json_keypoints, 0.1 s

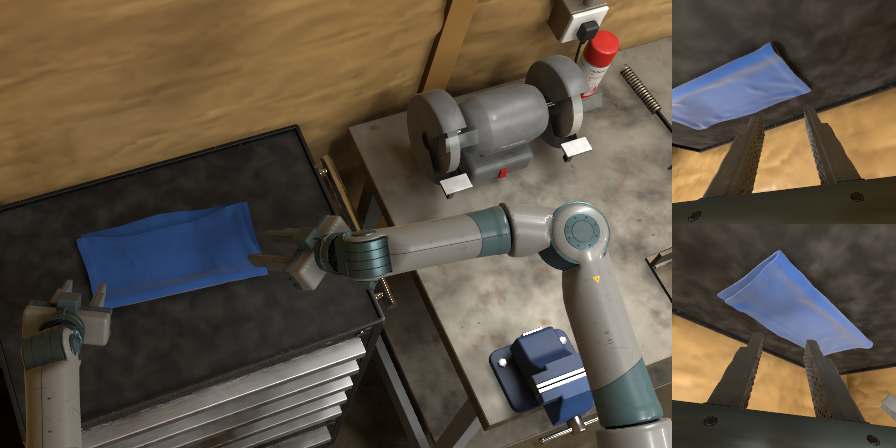R 714 164 1105, 57 42 -71, -59 80 0, 45. L 738 480 1106, 64 -30 -70, 43 90 0, 45. Camera -18 534 2753, 39 -27 -88, -38 -92 12
{"right": {"points": [646.0, 113.5, 1190.4, 733.0, 137.7, 1105.1, 694.5, 189.8, 1105.2]}, "left": {"points": [660.8, 516.6, 1190.1, 751.7, 509.3, 1105.7, 723.9, 450.9, 1105.6]}}

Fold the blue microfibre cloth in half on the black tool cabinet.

{"done": true}
